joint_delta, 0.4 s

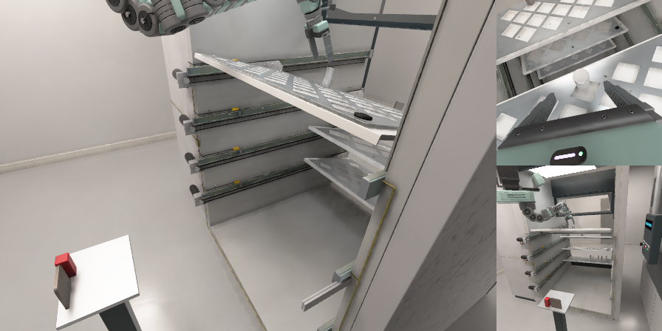R joints 18 38 -30 1 11 -28 16, 770 334 1367, 37 14 -92, 47 -88 6, 110. Torso joints 527. Base. Camera 683 -909 1555, -16 83 -53, 98 20 0

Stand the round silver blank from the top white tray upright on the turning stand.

R471476519511436494486460 T501
